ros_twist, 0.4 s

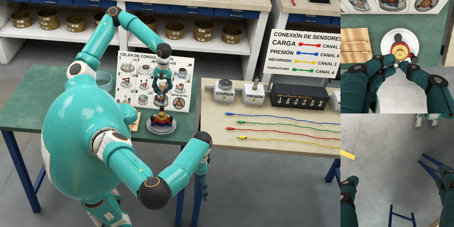R 296 -383 163, 0 0 -100, 0 100 0, 126, tips 0 -75 146, 12 74 147, -12 74 147. L 384 147 211, -1 1 -100, 82 -57 -2, 6, tips 0 12 146, 12 -12 147, -12 -10 147. Base. Camera -189 -1078 1260, 34 67 -66, 91 -42 4

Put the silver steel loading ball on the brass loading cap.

right_twist: {linear: {x: 0.000, y: 0.000, z: 0.000}, angular: {x: 0.00, y: 0.00, z: 0.00}}
right_gripper: {position: 0.126}
right_thumb: {thumb_x: 0.000, thumb_y: 0.000, thumb_z: 0.000}
right_index: {index_x: 0.000, index_y: 0.000, index_z: 0.000}
right_middle: {middle_x: 0.000, middle_y: 0.000, middle_z: 0.000}
left_twist: {linear: {x: -0.015, y: -0.057, z: -0.125}, angular: {x: 0.00, y: 0.00, z: 0.00}}
left_gripper: {position: 0.000}
left_thumb: {thumb_x: 0.000, thumb_y: 0.000, thumb_z: 0.000}
left_index: {index_x: 0.000, index_y: 0.000, index_z: 0.000}
left_middle: {middle_x: 0.000, middle_y: 0.000, middle_z: 0.000}
cmd_vel: {linear: {x: 0.000, y: 0.000}, angular: {z: 0.000}}
